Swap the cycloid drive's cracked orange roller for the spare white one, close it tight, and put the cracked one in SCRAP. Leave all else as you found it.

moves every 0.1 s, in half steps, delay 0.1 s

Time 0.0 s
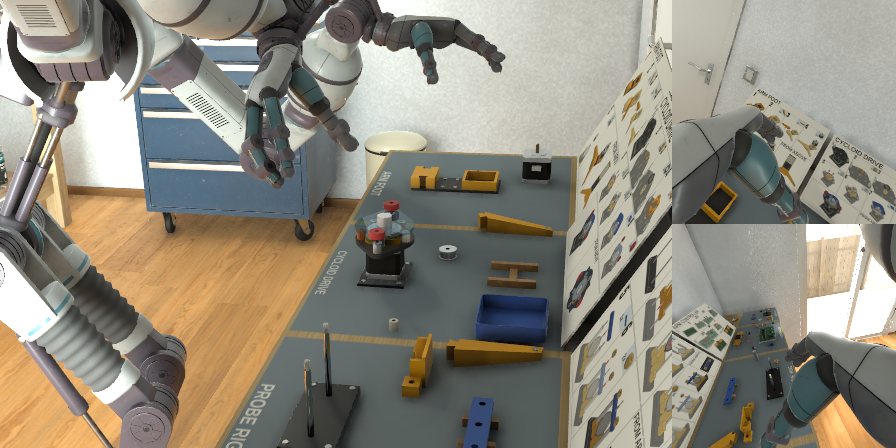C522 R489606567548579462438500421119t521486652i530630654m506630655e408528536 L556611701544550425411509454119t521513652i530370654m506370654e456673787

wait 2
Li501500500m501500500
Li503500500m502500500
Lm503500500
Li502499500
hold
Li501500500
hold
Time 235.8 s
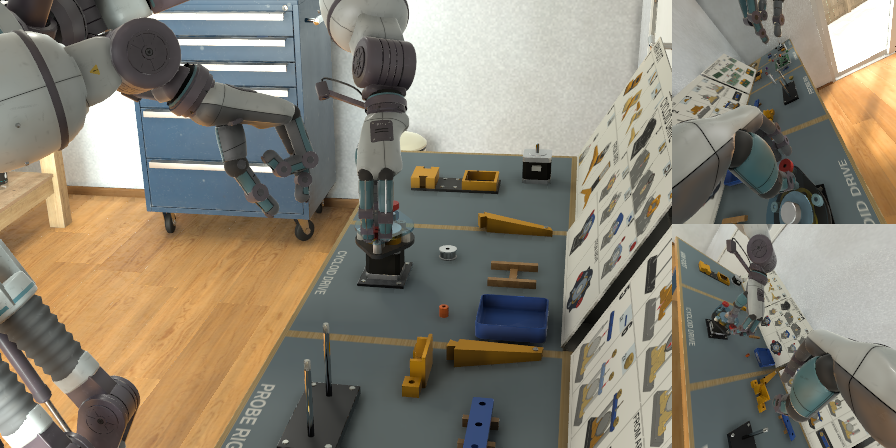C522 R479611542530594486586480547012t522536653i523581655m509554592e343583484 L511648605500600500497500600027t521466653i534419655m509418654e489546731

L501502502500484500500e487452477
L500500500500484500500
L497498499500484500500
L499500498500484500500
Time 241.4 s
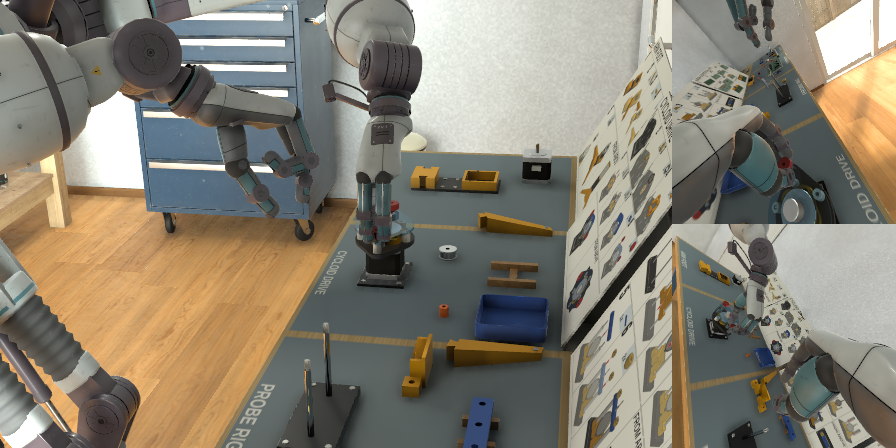C522 R479611542530594486586480547012t522536653i523581655m509554592e343584484 L511649605501600500514500599016t522462653i534425655m509426653e492564737

L500498500501572502500e514562458
L499498498500584500500
L499498498500594500500e516536413
L500500500502600499500
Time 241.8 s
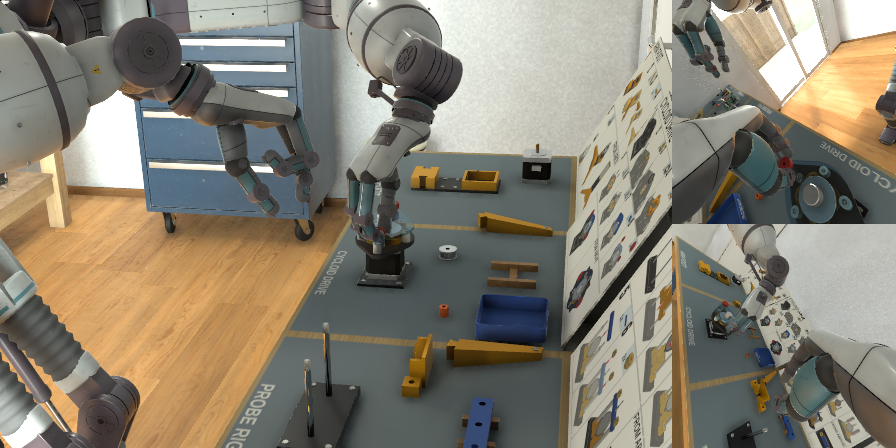C522 R479611542530594486586480547012t522536653i523581655m509554592e343584484 L511649605500600499567501575016t522462653i534425655m509426653e495579729

L499500498504606499500e509510385
L499500498504610499500e505490374
L500500500506610498500e498476379
L500498500506610498500e492478391
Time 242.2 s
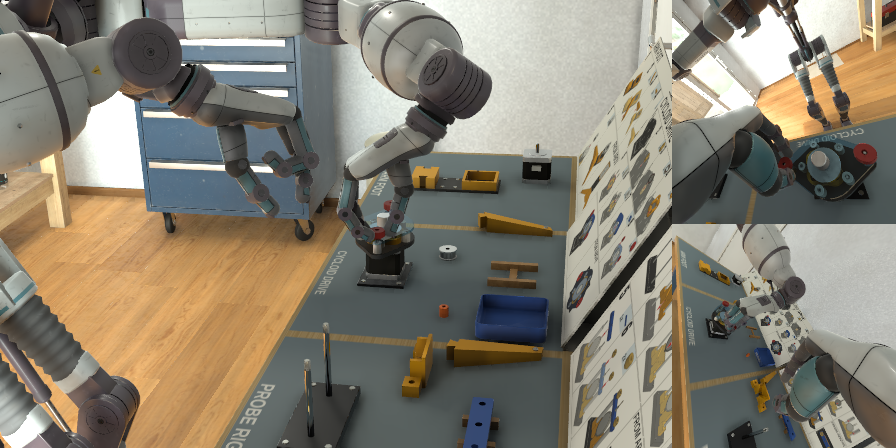C522 R479611542530594486586480547012t522536653i523581655m509554592e343584484 L511649605499600498600501504016t523462653i534425655m509426653e497582706

L500500500505610496500e490476407
L500500500503610497500e489462421
L500498500503600497500t500485496m500505498e487442439
L503498501505560496500
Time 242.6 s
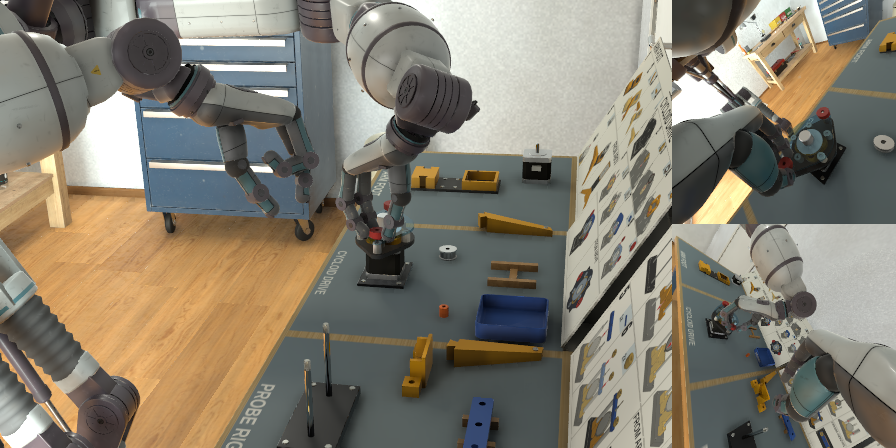C522 R479611542530594486586480547012t522536653i523581655m509554592e343584484 L511649605498600498571500430016t523462653i534425655m509426653e495576688

hold
L503500501
L501500502501500497500
Lt500490497i499506498m500504499
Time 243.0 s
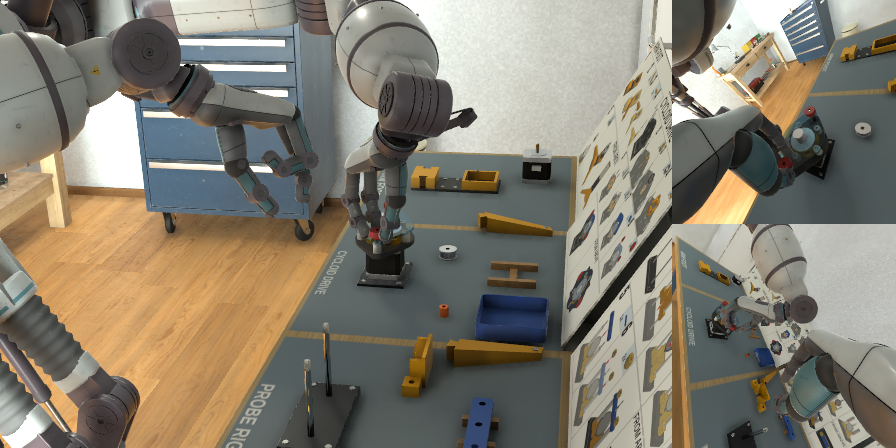C522 R479611542530594486586480547012t522536653i523581655m509554592e343584484 L511649605499600500558500419016t522462653i534425655m509425653e494572683

Lt500497500i500502500m500501500
L501498502499498498500t501500500i500499500m500499500
L503496501t501500500
L503494501500488500500t500500499i500499500
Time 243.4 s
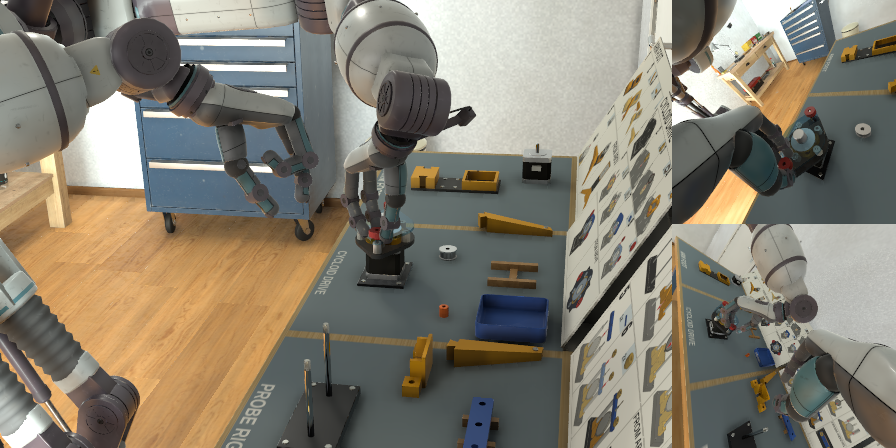C522 R479611542530594486586480547012t522536653i523581655m509554592e343584484 L511648605500600500559500419019t522463653i534424655m509424654e494571683

L500496500500448500500t500501500i500499500m500499500e505510518
L500500500500408500500t500503500i500496500m500497500e509516539
L503500501500392500500t500503500e510514560
L501498502498390501500
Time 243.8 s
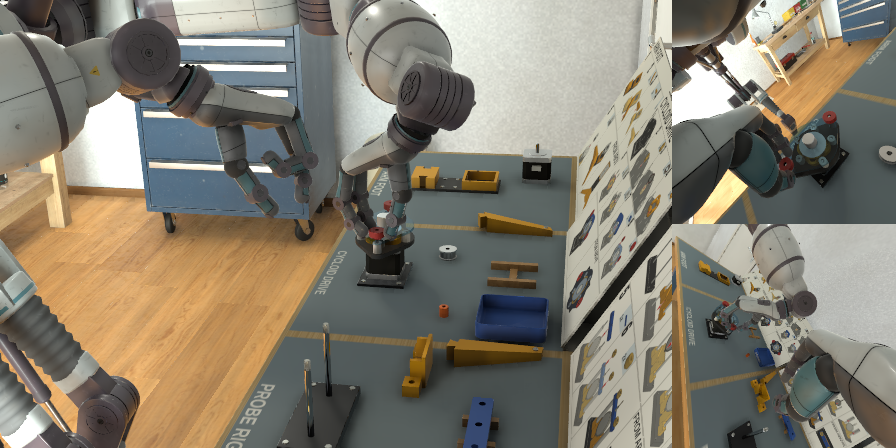C522 R479611542530594486586480547012t522536653i523581655m509554592e343584484 L511648605501600501589499454023t522465653i534421655m509422654e495573687

L501498502496390501500t499500500i500498500m500498500e509508602
L499500503497388503500t500499500e505498612
L499498503496388501500
L499498503496390501500e492482619
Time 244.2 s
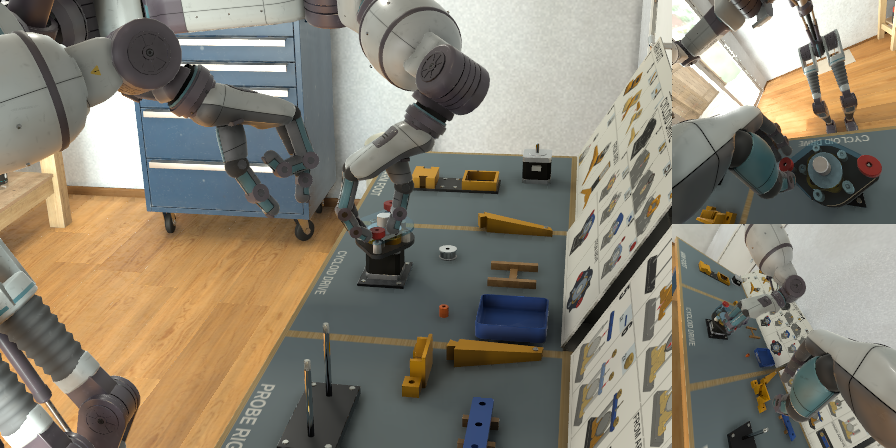C522 R479611542530594486586480547012t522536653i523581655m509554592e343584484 L511648605501600502594498535026t522466653i534419655m509419654e497574706

L499498503496394501500m500499501e486466608
L500498500496400500500e481450591
L498500501494412500500e480438566
L498498501494426500500
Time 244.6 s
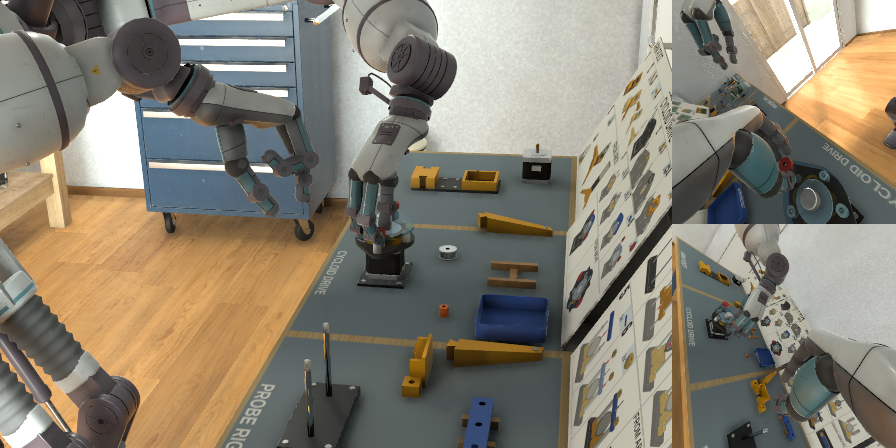C522 R479611542530594486586480547012t522536653i523581655m509554592e343584484 L511648605500600502543498590027t522466653i534418655m509418655e494566727

L497500499496432500500
L497500499497446499500e478408493
L498498501497466499500
L498500501499480498500
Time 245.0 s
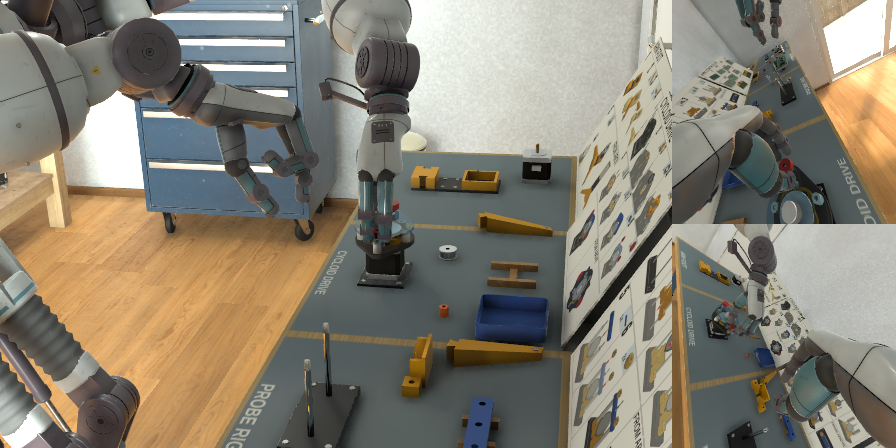C522 R479611542530594486586480547012t522536653i523581655m509554592e343584484 L511648605499600501500499600027t522466653i534418655m509418655e490548731

L500500500499484498500
L501500502500484500500
L500500500500484500500
L499500498500484500500
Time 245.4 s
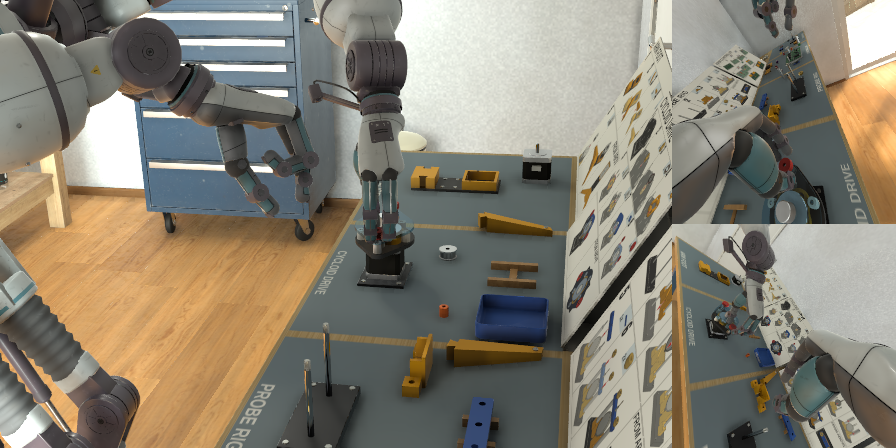C522 R479611542530594486586480547012t522536653i523581655m509554592e343584484 L511648605499600500486500599027t522466653i534419655m509418655e487538727

L500500500500484500500
L498500501502484499500
L498500501502482499500
L500500500499482498500
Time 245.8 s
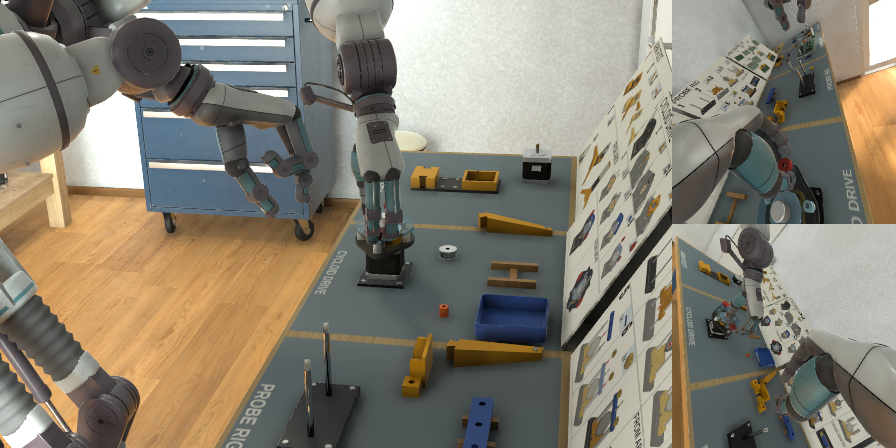C522 R479611542530594486586480547012t522536653i523581655m509554592e343584484 L511648605499600500474500597027t522466653i534418655m509418655e483527720

L501500502499484498500e469442441
L501498502502484499500e479464461
L499502503503480501500e497496499
L498500501501474502500
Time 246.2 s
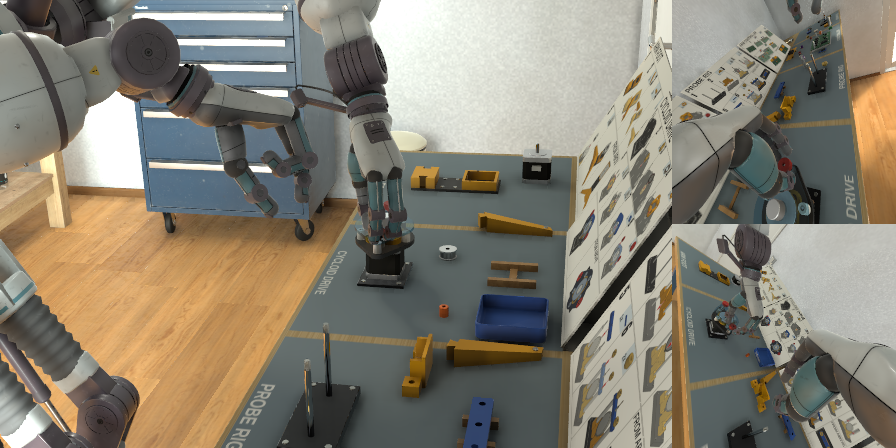C522 R479611542530594486586480547012t522536653i523581655m509554592e343584484 L511648605500600500462500593027t522466653i534418655m509418655e477515708

L502500499500468500500
L504496500499468498500
L502498499499468498500
L499500496499468498500
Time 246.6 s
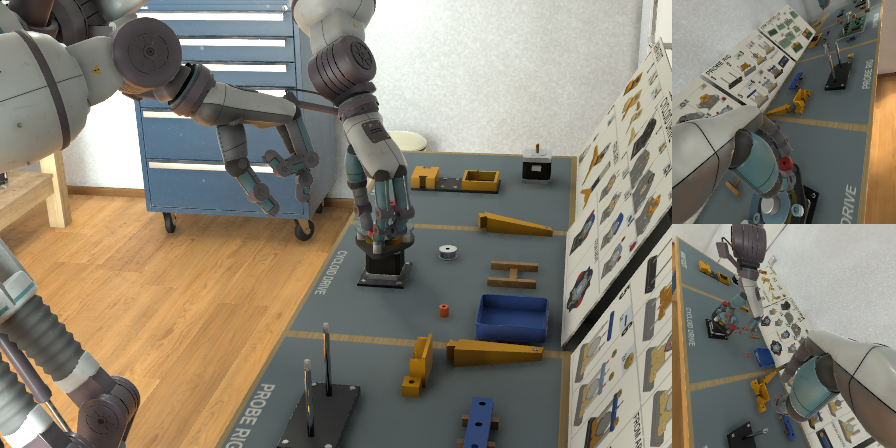C522 R479611543530594486586480547012t522536653i523581655m509554592e343584484 L511648606499600500442500581027t522466653i534419655m509418655e481523717

L499500496500466500500e510520498
L499500498502444499500e508512477
L500502500502418499500e508508448
L499502498502402499500e503498419
